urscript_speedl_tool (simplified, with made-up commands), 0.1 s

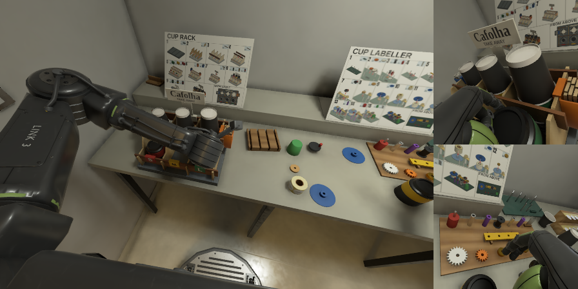R 711 433 248, -3 99 15, 80 -7 59, 76, tips 15 2 125, 23 92 126, 7 92 126, -10 40 66, -22 39 59. L -52 453 365, 11 96 27, 58 16 -80, 53, tips 15 -1 125, 15 -94 126, 6 -45 63, -10 -43 56, -22 -41 51. Base. Head 8 50. Camera 603, 0 77 64, 100 0 0

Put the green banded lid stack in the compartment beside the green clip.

right: speedl(in_tool([0.000, 0.000, 0.000, 0.00, 0.00, 0.00]), a=5)
right: rq_move(54)
right: set_thumb([0.000, 0.000, 0.000])
right: set_index([0.000, 0.000, 0.000])
right: set_middle([0.000, 0.000, 0.000])
right: set_ring([0.000, 0.000, 0.000])
right: set_little([0.000, 0.000, 0.000])
left: speedl(in_tool([-0.004, 0.001, 0.031, 0.02, -0.02, -0.08]), a=5)
left: rq_move(153)
left: set_thumb([0.000, 0.000, 0.000])
left: set_index([0.000, 0.000, 0.000])
left: set_middle([0.000, 0.000, 0.000])
left: set_ring([0.000, 0.000, 0.000])
left: set_little([0.000, 0.000, 0.000])
set_base([0.000, 0.000, 0.00])
set_head([0.00, 0.00])
